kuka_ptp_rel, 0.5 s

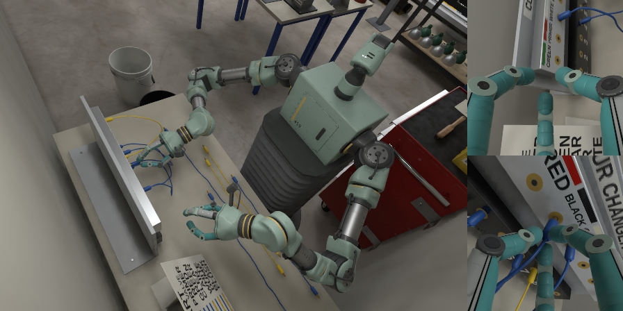R joints 49 44 -60 119 23 -83 153, 634 -212 185, 95 1 -31, 16 -87 47, 11, tips 0 -12 147, 12 7 147, -12 7 147. L joints 62 34 -40 105 92 -78 92, 611 71 293, 52 -69 -50, -85 -42 -32, 26, tips 0 21 147, 18 -11 147, -18 -10 146. Torso joints 361. Base. Camera 785 269 1018, -44 -35 -83, -81 55 20

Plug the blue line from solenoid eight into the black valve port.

R: PTP_REL {A1 0.77, A2 -0.33, A3 0.26, A4 -0.85, A5 0.76, A6 0.34, A7 -0.71}
R: GRIP(0.0)
R: SET_thumb({thumb_x 0.0, thumb_y 8.4, thumb_z -2.6})
R: SET_index({index_x -9.2, index_y -5.5, index_z -3.6})
R: SET_middle({middle_x 9.3, middle_y -5.2, middle_z -3.6})
L: PTP_REL {A1 0.00, A2 -0.06, A3 0.00, A4 -0.17, A5 0.02, A6 0.02, A7 -0.14}
L: GRIP(26.1)
